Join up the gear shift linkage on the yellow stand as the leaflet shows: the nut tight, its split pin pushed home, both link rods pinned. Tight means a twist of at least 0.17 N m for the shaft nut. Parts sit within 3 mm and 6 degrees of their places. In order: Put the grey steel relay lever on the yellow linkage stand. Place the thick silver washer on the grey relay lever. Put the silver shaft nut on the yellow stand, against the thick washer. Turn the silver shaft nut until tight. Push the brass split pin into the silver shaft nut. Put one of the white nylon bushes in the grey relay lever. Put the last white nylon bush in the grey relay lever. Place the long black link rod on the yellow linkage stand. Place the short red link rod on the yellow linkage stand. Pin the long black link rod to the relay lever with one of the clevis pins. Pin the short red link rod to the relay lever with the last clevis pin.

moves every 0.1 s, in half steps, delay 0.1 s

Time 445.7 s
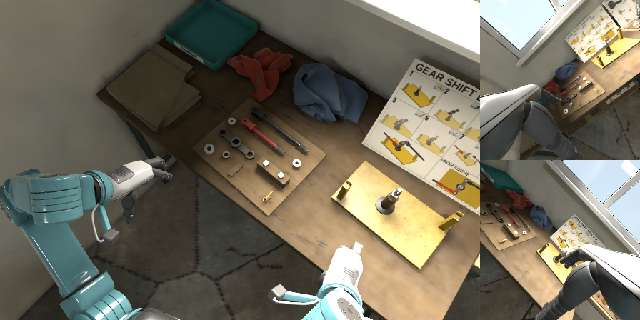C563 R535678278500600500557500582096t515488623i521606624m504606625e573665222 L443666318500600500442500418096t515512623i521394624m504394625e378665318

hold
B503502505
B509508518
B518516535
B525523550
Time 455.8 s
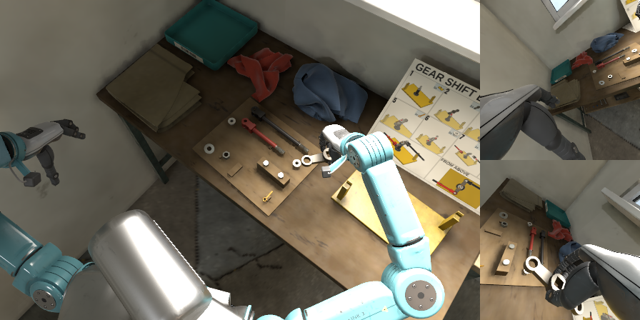C563 R552707357499600500473499596029t516523624i522566626m504568625e575687270 L395666342500600500474500404096t515512623i521394624m504394625e333665320

R604502450500464497500e512508462
R604500450500464500500e507506477
R602500451500464500500e504504493
R600500449498464499500e500502503
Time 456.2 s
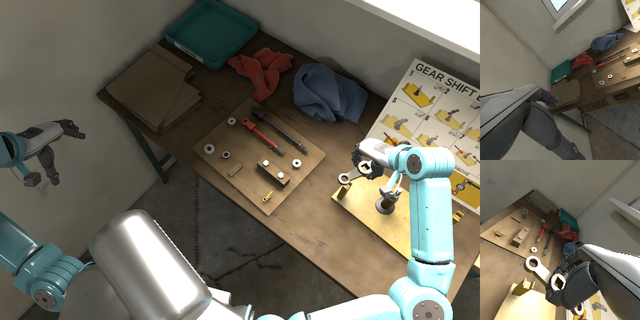C563 R571707347499600500452499588029t516523624i522566626m504568625e576689264 L395666342500600500474500404096t515512623i521394624m504394625e333665320

R596502451500466497500e495494514
R578508459498470499500
R555512471498474499500t501525493i498483494
R529510485
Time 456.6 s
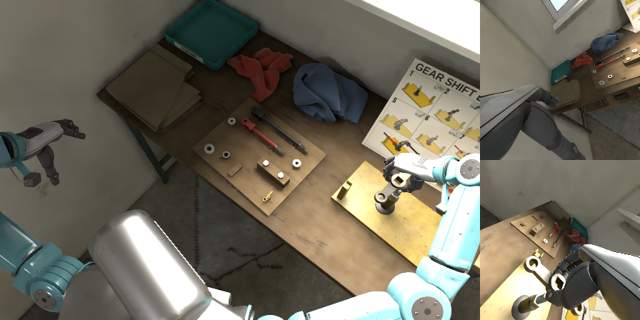C563 R589709338499600501433499575029t516523624i522566626m504568625e576688266 L395666342500600500474500404096t515512623i521394624m504394625e333665320

R508502497500494497500
R500498500
hold
R500498500498500499500
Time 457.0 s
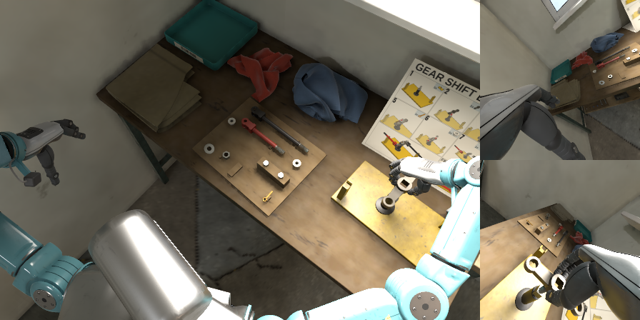C563 R592710337500600501430499571029t515522624i521566625m504568625e575688268 L395666342500600500474500404096t515512623i521394624m504394625e333665320

hold
hold
hold
R498500499
R498502496
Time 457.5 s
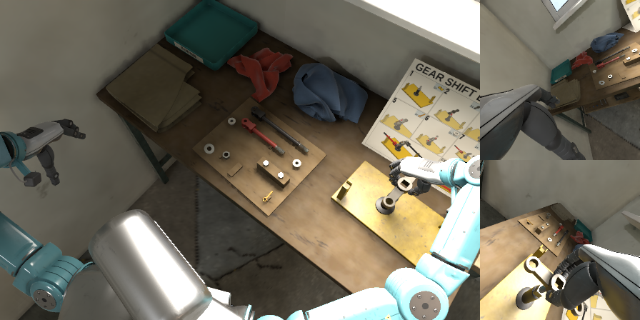C563 R592710337500600500430500571029t515522624i521566625m504568625e575688268 L395666342500600500474500404096t515512623i521394624m504394625e333665320

R497504495
R498506496
R498508499500498500500
R500508500
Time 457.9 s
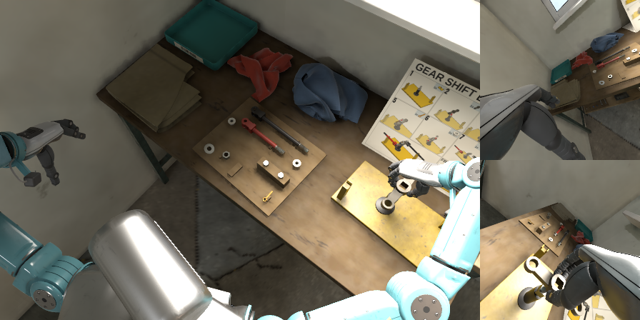C563 R592712336500600500430500571029t515522624i521566625m504568625e576689267 L395666342500600500474500404096t515512623i521394624m504394625e333665320

R500508500
R500508500
R500510500
R500508500t501526492m501491497
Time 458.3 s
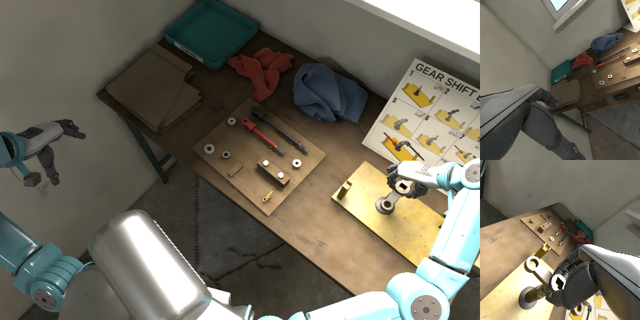C563 R592714336500600500429500571029t515522624i521566625m504568625e576690266 L395666342500600500474500404096t515512623i521394624m504394625e333665320

R500508500
R501508498
R501510498
R500508500
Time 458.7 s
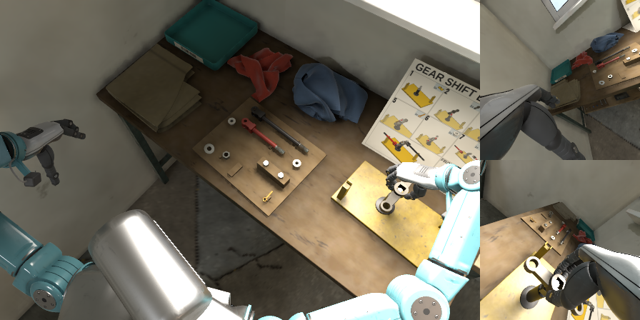C563 R592716336500600500429500571029t515523624i521566625m504568625e576691266 L395666342500600500474500404096t515512623i521394624m504394625e333665320

R499508502
R499508502
R500510500
R500510497
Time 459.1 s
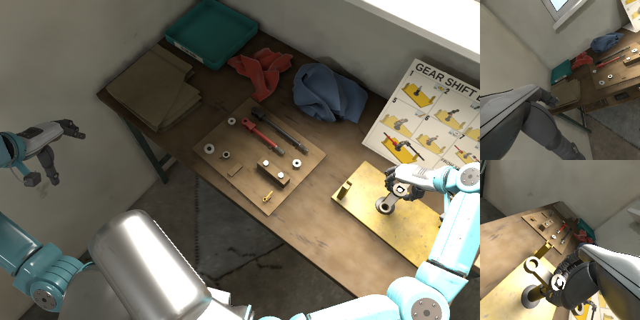C563 R592718336500600500429500571029t515523624i521566625m504568625e577692265 L395666342500600500474500404096t515512623i521394624m504394625e333665320

R500508497
R500508500
R500510500
R500512500
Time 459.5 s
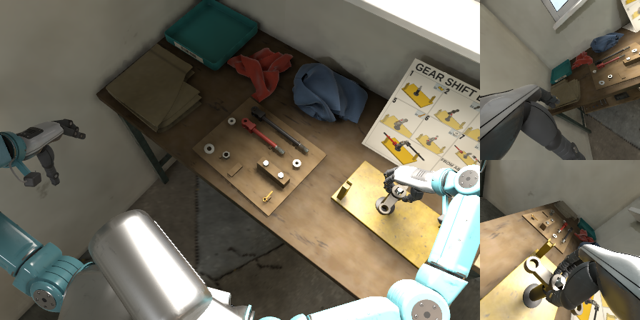C563 R591720336500600500429500571029t515523624i521566625m504568625e577693264 L395666342500600500474500404096t515512623i521394624m504394625e333665320

R502514501
R502512501
R502510501
R504510501
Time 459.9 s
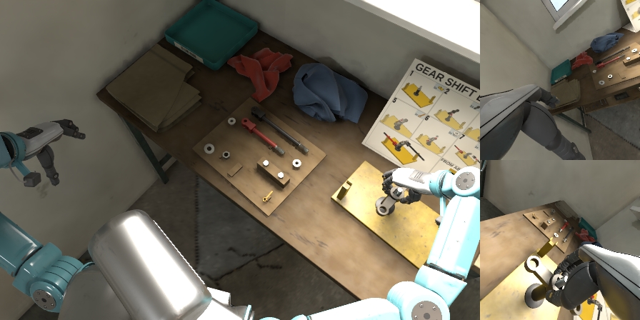C563 R591723336500600500429500571029t515523624i521566625m504568625e577694263 L395666342500600500474500404096t515512623i521394624m504394625e333665320

R504508501
hold
hold
hold
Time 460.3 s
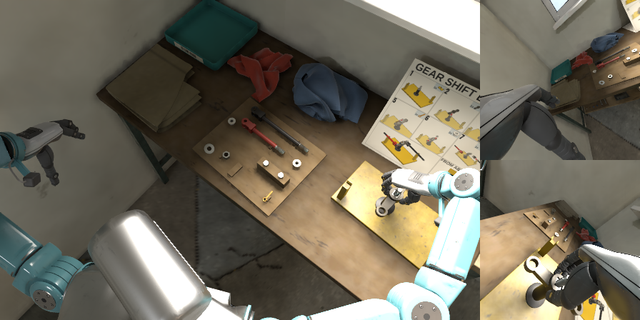C563 R591724336500600500429500571029t515523624i521566625m504568625e577695263 L394666342500600500474500404096t515512623i521394624m504394625e333665320

R500498500500500500500
hold
hold
R502498501
R500498500
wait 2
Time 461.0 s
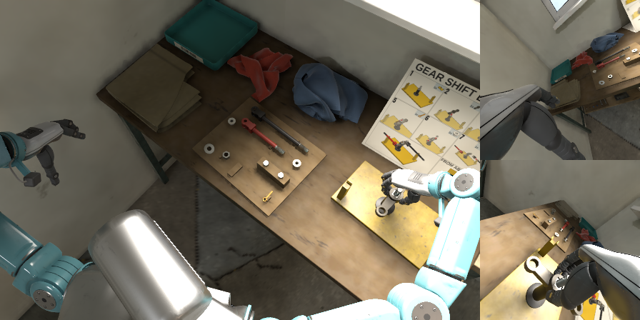C563 R591724335500600500429500571029t515523624i521566625m504568625e577695263 L395666342500600500474500404096t515512623i521394624m504394625e333665320

hold
R500500500t500518496i499488497m501493498
Rt500505499i500497499m500498499
Rt500499500i500501500m500501500
Rt500499500i500501500m500501500
Rt500499500i500502500m500502500
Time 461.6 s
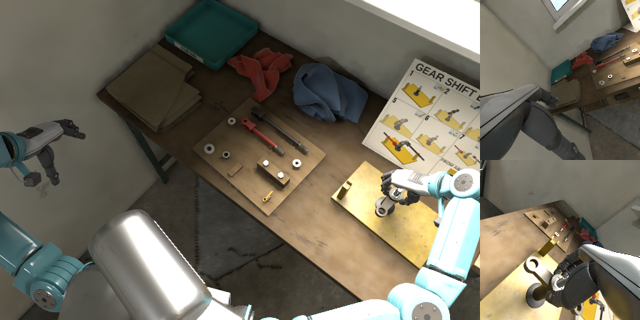C563 R591724335500600500429500571033t515521624i522568626m504570626e577695262 L395666342500600500474500404096t515512623i521394624m504394625e333665320

R500498500t500498500i500502500m500502500
Rt500495500i500508500m500506500
Rt500490500i500513500m500511500
Rt500493500
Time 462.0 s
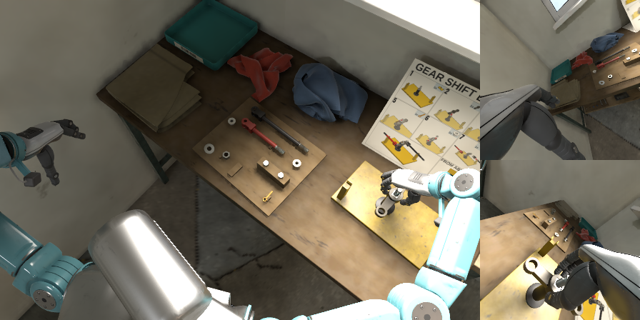C563 R591724335500600500429500571040t515518625i522573626m504574626e577695263 L395666342500600500474500404096t515512623i521394624m504394625e333665320

Ri499506500
hold
hold
hold
hold
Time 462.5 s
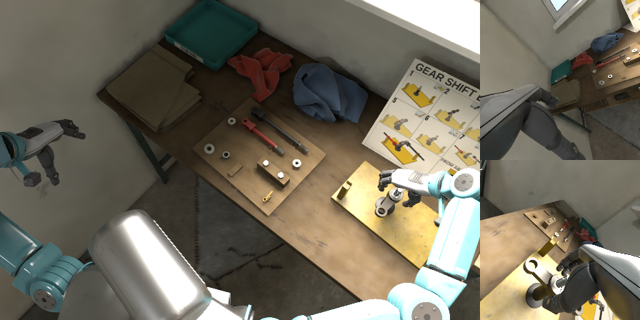C563 R591724335500600500429500571055t515512624i521581626m504582626e577695263 L395666342500600500474500404096t515512623i521394624m504394625e333665320

R500496500
R503480500
R504460501
R504438501
R502428501
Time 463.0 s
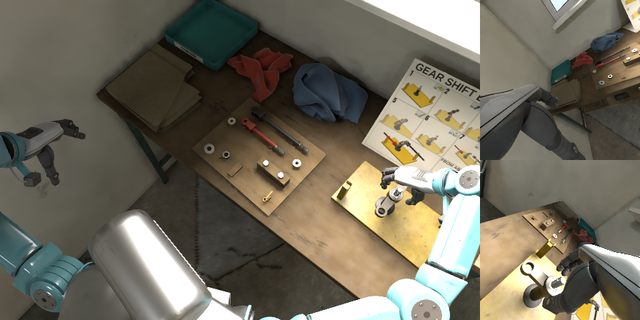C563 R592716336500600500429500570055t515512624i521581626m504582626e577692265 L395666342500600500474500404096t515512623i521394624m504394625e333665320

R500430500
R499444502
R500470500
R500490500
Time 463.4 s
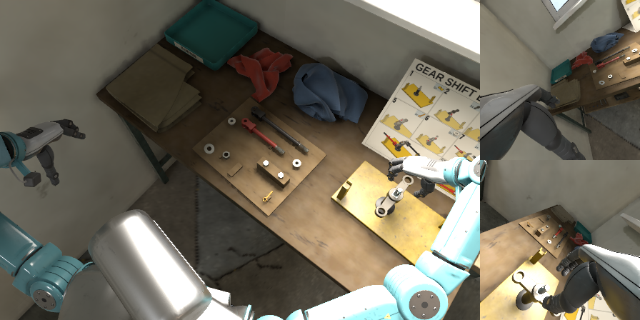C563 R592705336500600500429500570055t515512624i521581626m504582626e575687270 L395666342500600500474500404096t515512623i521394624m504394625e333665320

hold
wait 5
Rt500497500i500504500m500494498
Rt500490501i498513501m500478487
Rt500481500i496520499m501466468
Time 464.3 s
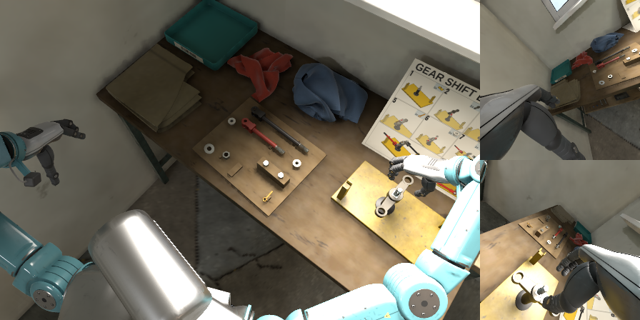C563 R592705336500600500429500571055t515511625i521583626m504578625e575687270 L395666342500600500474500404096t515512623i521394624m504394625e333665320

Rt500480498i495518498m502471459
Rt500485497i496512497m502484467
Rt500493498m501494482
Rm500498493
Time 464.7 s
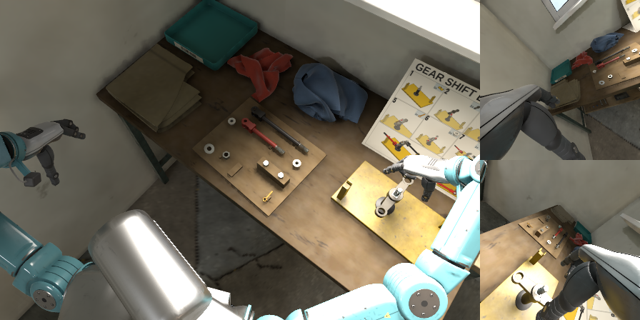C563 R592705336500600500429500571070t515490623i516604624m506545582e575687270 L395666342500600500474500404096t515512623i521394624m504394625e333665320

Rm500499494
hold
hold
R496502502500502500500t500502501i500498501
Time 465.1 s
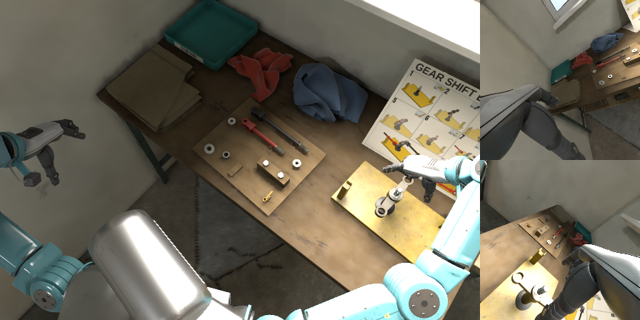C563 R592705336500600500429500571071t515488623i515606624m506543575e575687270 L395666342500600500474500404096t515512623i521394624m504394625e333665320

R478506510499508502500t500511502i500488502
R455512519497516503500t500516501i500483499
R427520529496526505500t501514499e513518464
R408526536498532506500t500510494i500490490
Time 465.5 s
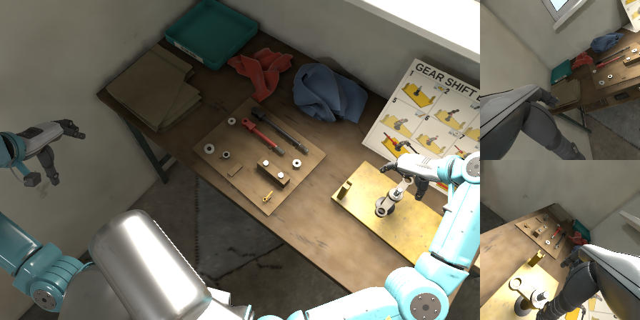C563 R586707338499600499435500576052t515500625i515591625m506543575e576689266 L395666342500600500474500404096t515512623i521394624m504394625e333665320

R399528540496536507500t500509489i501489484
R401526541498536509500t501511484i501490486
R402526542498538509500t500506490i500497492
R400530545498538509500t500505492i500498497
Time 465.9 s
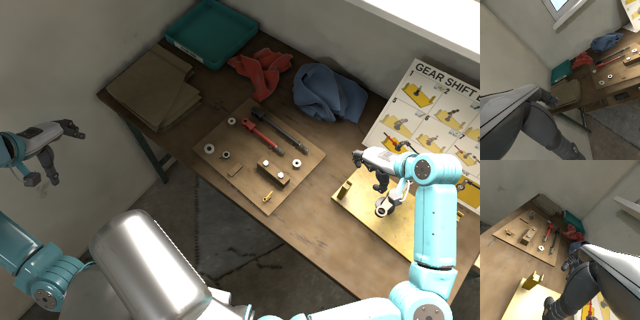C563 R568712345495600497453500588034t516512615i516578610m506543575e577692263 L395666342500600500474500404096t515512623i521394624m504394625e333665320

R397530545498538509500t499502500i500499500m500500499
R395528544499536510500t500509498i501491497m500500497e492494527
R395528541499536510500t500501500i500499500m500501500
R392528539499536510500t501506497i501494498m500500499
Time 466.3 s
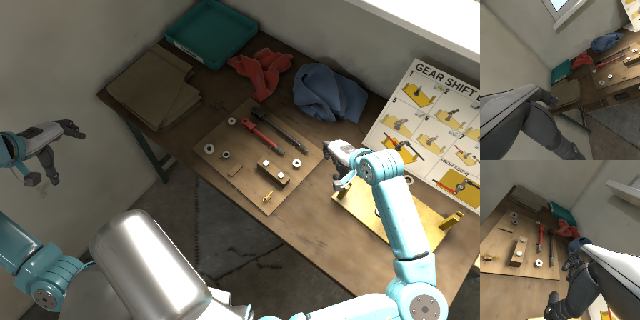C563 R544718356487599497481500598024t515519608i517573607m506543573e576692269 L395666342500600500474500404096t515512623i521394624m504394625e333665320

R394532540499538510500t500497498i499504501m500500502
R397530543502538510500t500498499m500500501
R398528541502538510500e467492572
R397528543502538510500e456488581
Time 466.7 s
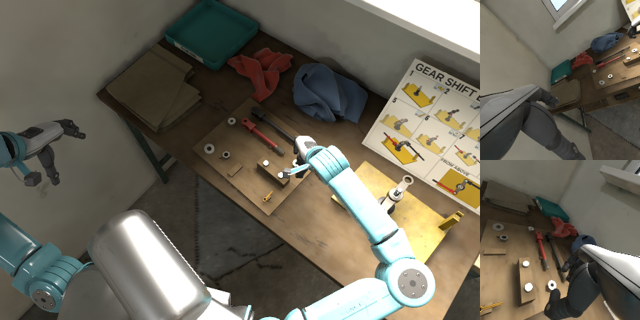C563 R522724364481598501508500600026t516518606i516575607m506544574e570691282 L395666342500600500474500404096t515512623i521394624m504394625e333665320

R397528545503538508500
R397528545503536508500
R398528541503536508500
R398528541503538508500
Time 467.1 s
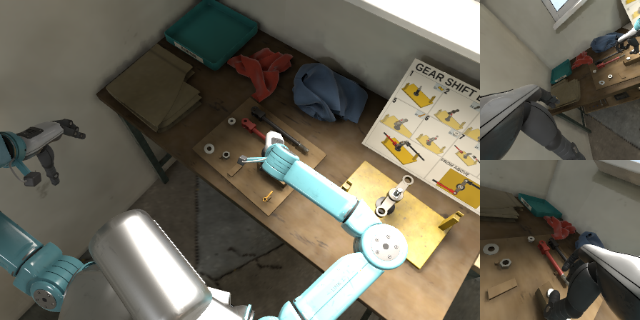C563 R501730374477597508533500594027t516518607i516576607m506544574e558691300 L395666342500600500474500404096t515512623i521394624m504394625e333665320

R399530540503538508500e408504579
R399530540505538507500e400506572
R401530538508538507500e393512565
R403534535506536508500e390518556
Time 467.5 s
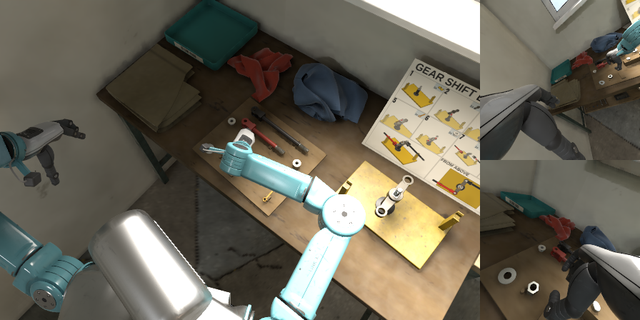C563 R480736382475595517557500582027t516518607i516576607m506544574e537693316 L395666342500600500474500404096t515512623i521394624m504394625e333665320

R422536525505530507500
R444534515505524504500
R472522508504514501500
hold
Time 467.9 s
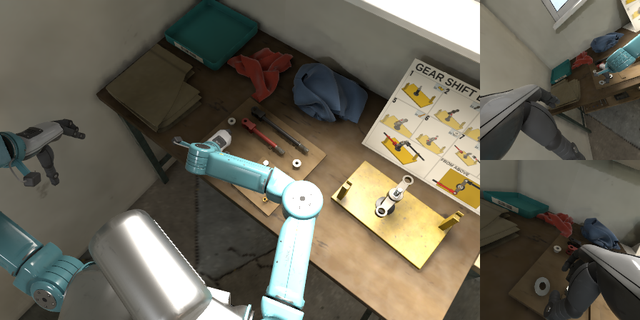C563 R465743388476594525573500569027t516518607i516576607m506544574e522697322 L395666342500600500474500404096t515512623i521394624m504394625e333665320

hold
hold
R500502500
hold
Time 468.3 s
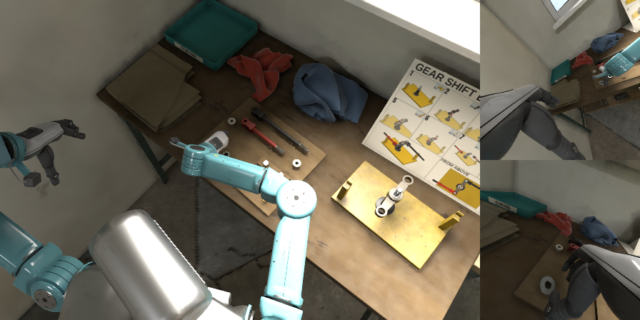C563 R465743388476594526573499568027t516518607i516576607m506544574e522697322 L395666342500600500474500404096t515512623i521394624m504394625e333665320

hold
hold
R490510505497496497500
R482520508492494493500
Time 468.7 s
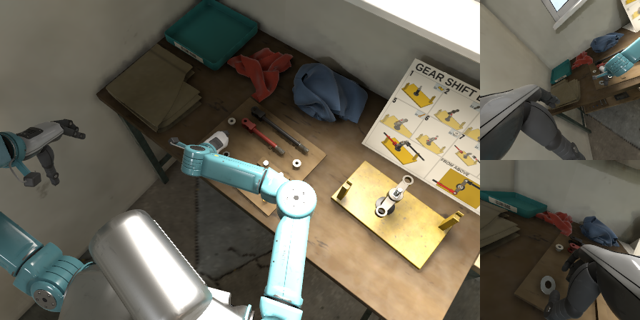C563 R465744388476594526573499569027t516518607i516576607m506544574e522697322 L395666342500600500474500404096t515512623i521394624m504394625e333665320

R481528510494494495500
R485528508497496497500
R493518505
hold
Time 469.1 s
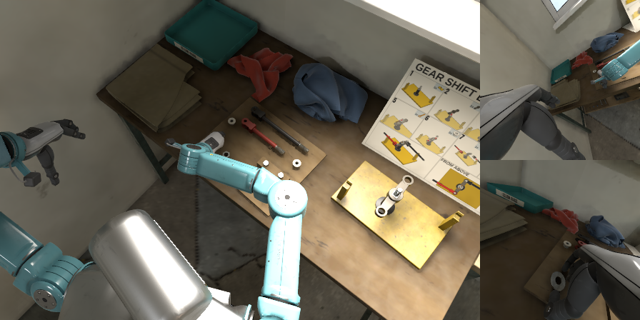C563 R461749390478595522570500571027t516518607i516576607m506544574e517700323 L395666342500600500474500404096t515512623i521394624m504394625e333665320

hold
Rt501503500i501497500
R500502500t501505500i501495500
hold
Ri500495500
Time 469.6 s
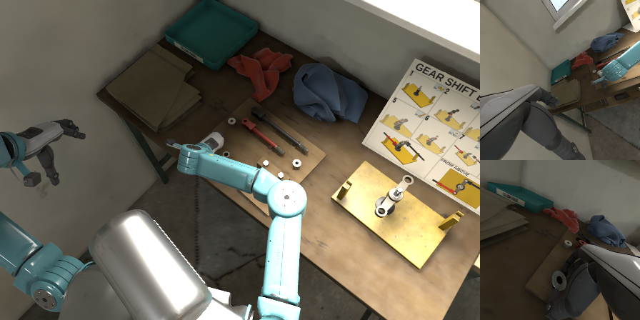C563 R461750390478595522570500571021t517522607i517572607m506544574e517700323 L395666342500600500474500404096t515512623i521394624m504394625e333665320

Ri500495500
Rt500501500
Rt500496500i501495500
Rt500499500i500499500
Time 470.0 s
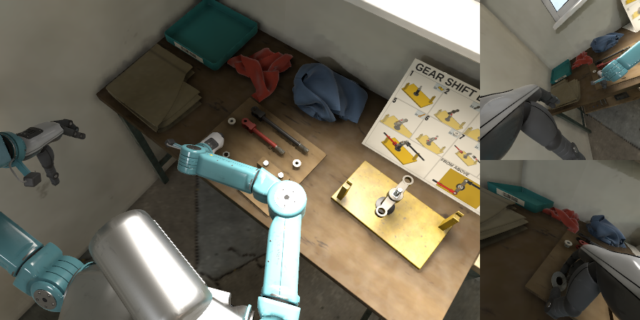C563 R461750390478595522570500571018t517522607i517568607m506544574e517700323 L395666342500600500474500404096t515512623i521394624m504394625e333665320

Rt500502499i500498499m500500498
Rt500505499i500498499m500500497
Rt500505499m500500497
Ri500497499m500500497
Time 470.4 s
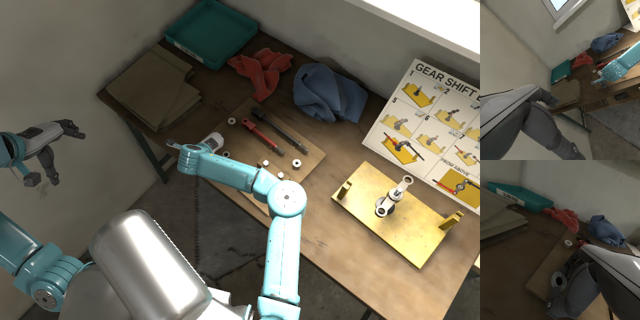C563 R461750390478595522570500571017t517523607i517567607m506544572e517700323 L395666342500600500474500404096t515512623i521394624m504394625e333665320

Rm500500497
Ri501496499m500500497
Rm500500497
hold
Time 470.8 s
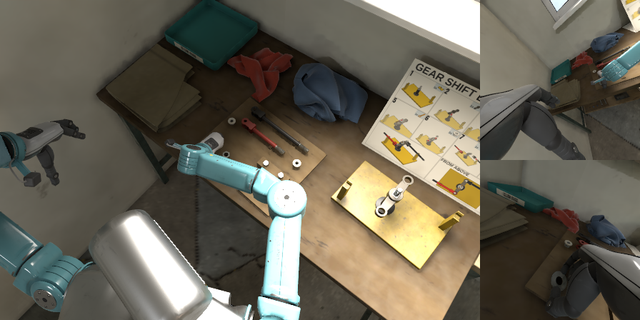C563 R461750390478595522570500571016t517524607i518567607m506544568e517700323 L395666342500600500474500404096t515512623i521394624m504394625e333665320

R502492501m500500497
R502478501
R500460503
R496444502e493464499
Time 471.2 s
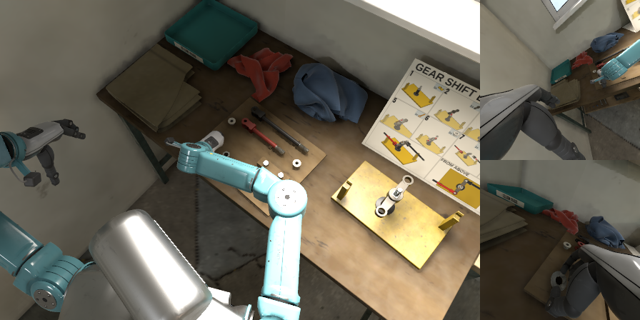C563 R462746390478595522570500571016t517524607i518567607m506544565e517698323 L395666342500600500474500404096t515512623i521394624m504394625e333665320

R497440500
R500450497
R503470497
hold
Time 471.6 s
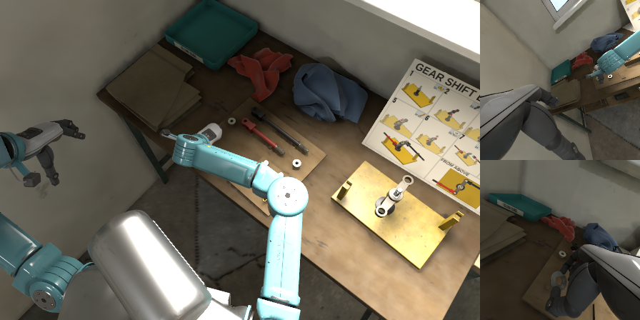C563 R461736390478595522570500571016t517524607i518567607m506544565e517692322 L395666342500600500474500404096t515512623i521394624m504394625e333665320

hold
R500500500
hold
B501499500
B506492500
B515481501
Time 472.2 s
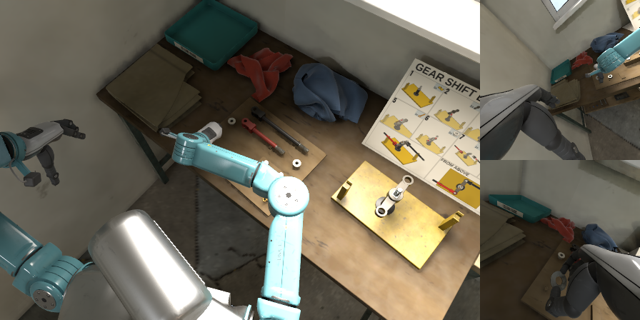C563 R462735390478595522570500571016t517524607i518567607m506544565e518692323 L395666342500600500474500404096t515512623i521394624m504394625e334665321

B524469502
B529463502
B528464502
Rt501503498i500497500m500501499 B522472502
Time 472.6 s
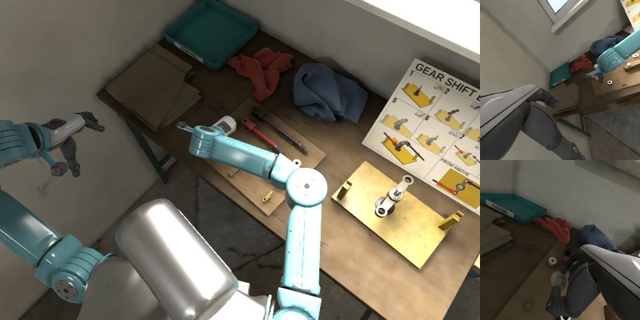C563 R477735397478595522570500571016t517524607i518567607m506544565e535692330 L410666349500600500474500403096t515512623i521394624m504394625e351665327

B512485501
R496498499
hold
hold
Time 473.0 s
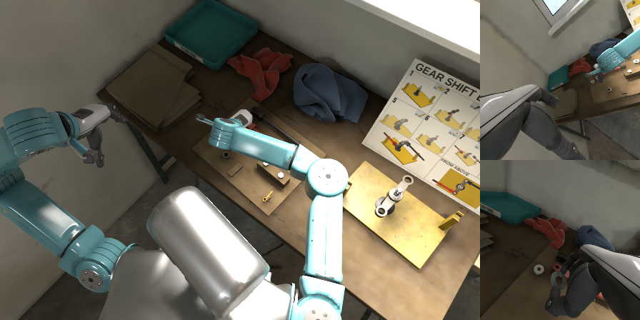C563 R483735400478595521570500572016t517525607i517568608m506545564e539692333 L417666352500600500474500403096t515512623i521394624m504394625e355665329

hold
hold
hold
hold
hold
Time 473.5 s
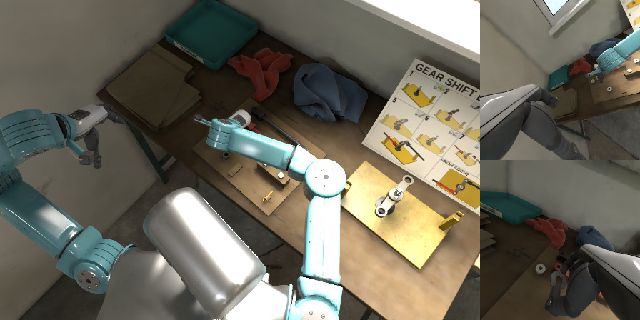C563 R483735399478595522570500572016t517525607i517568608m506545564e539692333 L416666351500600500474500403096t515512623i521394624m504394625e355665329

R519494490499492499500
R543486479497482497500
R569476465497474497500
R586472454497466495500e612484458
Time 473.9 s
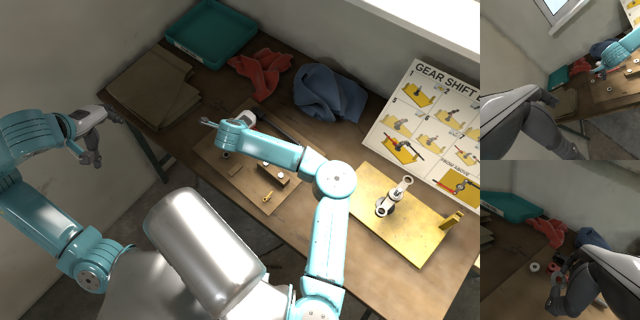C563 R491733395477596518562500579016t518525607i517568608m506545564e550691330 L416666351500600500474500403096t515512623i521394624m504394625e355665329

R595470447495462493500e617482443
R596470446495462493500e612486434
R594472445495462493500
R597476444495460493500
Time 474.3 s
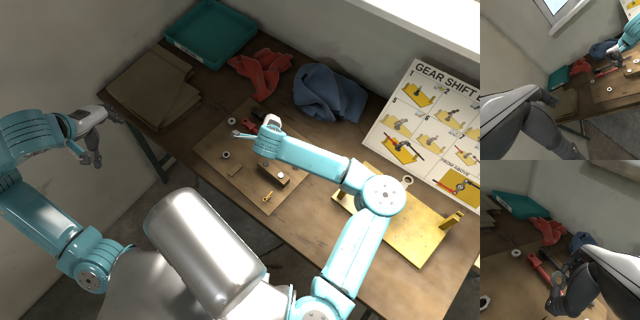C563 R510727384479597510539499592016t518525607i517568608m506545564e573688317 L416666351500600500474500403096t515512623i521394624m504394625e355665329

R600472444497460492500
R600470444497460492500
R597468447497462492500e567498407
R596470449497462492500e555500407
